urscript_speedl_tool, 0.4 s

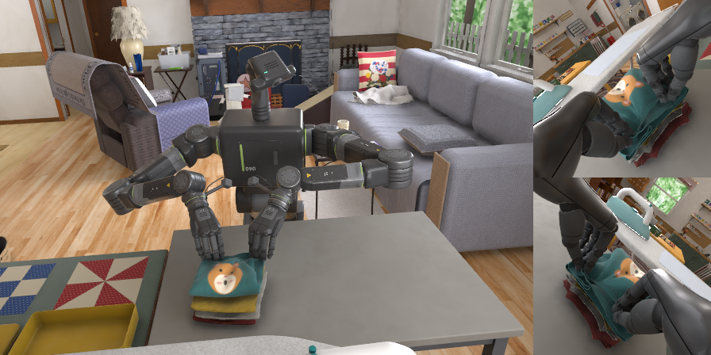R -158 666 931, 16 97 -19, 35 -24 -90, 0, tips 14 42 125, 21 52 126, 4 53 125, -12 47 121, -27 49 110. L -57 659 920, -21 96 -18, 43 25 87, 0, tips 14 -40 125, 22 -50 126, 5 -45 124, -13 -47 122, -28 -49 110. Base. Camera 1547, -2 42 91, 100 4 0

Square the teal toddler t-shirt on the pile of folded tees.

speedl(in_tool([0.000, -0.006, -0.004, 0.07, 0.02, 0.01]), a=5) # right
rq_move(255) # right
set_thumb([-0.001, -0.019, 0.006]) # right
set_index([0.001, 0.016, 0.005]) # right
set_middle([-0.001, 0.012, 0.002]) # right
set_ring([-0.003, 0.013, 0.001]) # right
set_little([-0.004, 0.010, 0.000]) # right
speedl(in_tool([0.000, 0.015, -0.004, -0.06, 0.04, -0.01]), a=5) # left
rq_move(255) # left
set_thumb([-0.003, 0.023, 0.008]) # left
set_index([0.000, -0.018, 0.007]) # left
set_middle([-0.002, -0.015, 0.004]) # left
set_ring([0.000, -0.011, 0.000]) # left
set_little([-0.001, -0.008, 0.000]) # left
set_base([0.000, 0.000, 0.000])
